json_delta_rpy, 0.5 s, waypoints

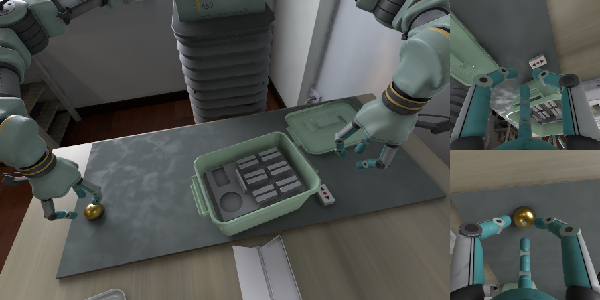R 574 -419 71, 0 0 -100, -85 52 0, 42, tips 0 -35 146, 23 13 147, -23 13 147. L 602 229 151, -8 -8 -99, 98 15 -9, 28, tips 0 22 146, 19 -11 146, -19 -11 146. Base. Camera 877 -65 554, -64 2 -76, 12 99 -7

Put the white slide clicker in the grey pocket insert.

{"right": {"position": {"x": 1.6, "y": 1.8, "z": -22.1}, "rotation": {"roll": 0.1, "pitch": 0.1, "yaw": 0.5}, "grip": 0.44, "thumb": {"thumb_x": 0.0, "thumb_y": -4.9, "thumb_z": 0.0}, "index": {"index_x": 11.3, "index_y": 6.5, "index_z": -0.1}, "middle": {"middle_x": -11.2, "middle_y": 6.4, "middle_z": -0.1}}, "left": {"position": {"x": 34.0, "y": -14.2, "z": -56.3}, "rotation": {"roll": -3.4, "pitch": 0.7, "yaw": 0.0}, "grip": 0.35, "thumb": {"thumb_x": 0.0, "thumb_y": 10.4, "thumb_z": -0.1}, "index": {"index_x": 9.2, "index_y": -5.9, "index_z": 0.0}, "middle": {"middle_x": -9.2, "middle_y": -5.0, "middle_z": 0.0}}}
